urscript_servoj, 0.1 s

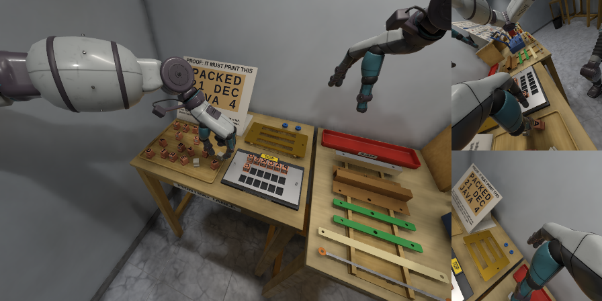R joints 87 65 -28 119 -115 94 -142, 685 -369 257, 0 0 -100, 100 0 0, 119, tips 21 -14 152, 30 130 154, 6 130 155. L joints 131 39 -105 106 123 -54 -56, 632 -1 85, 0 0 -100, 32 95 0, 14, tips 21 -34 153, 23 -82 155, 9 -54 92. Torso joints 345. Base. Head -3 46. Camera 243 -4 495, 70 -3 -72, -5 -100 0
servoj([1.5225, 1.1281, -0.4883, 2.0781, -2.0154, 1.6428, -2.4777]) # right
rq_move(0) # right
set_thumb([0.021, -0.014, 0.152]) # right
set_index([0.030, 0.130, 0.154]) # right
set_middle([0.006, 0.130, 0.155]) # right
servoj([2.2791, 0.6779, -1.8259, 1.8506, 2.1502, -0.9393, -0.9692]) # left
rq_move(226) # left
set_thumb([0.021, -0.034, 0.153]) # left
set_index([0.023, -0.082, 0.155]) # left
set_middle([0.009, -0.054, 0.092]) # left
set_torso([0.345])
set_base([0.000, 0.000, 0.0000])
set_head([-0.0496, 0.8000])

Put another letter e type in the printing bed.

servoj([1.5282, 1.1267, -0.4872, 2.0765, -2.0130, 1.6468, -2.4789]) # right
set_thumb([0.021, -0.013, 0.152]) # right
servoj([2.2638, 0.6579, -1.8007, 1.7971, 2.2083, -1.0620, -1.1482]) # left
rq_move(225) # left
set_index([0.023, -0.081, 0.155]) # left
set_middle([0.009, -0.055, 0.092]) # left
set_torso([0.342])
set_base([0.000, 0.000, 0.0001])
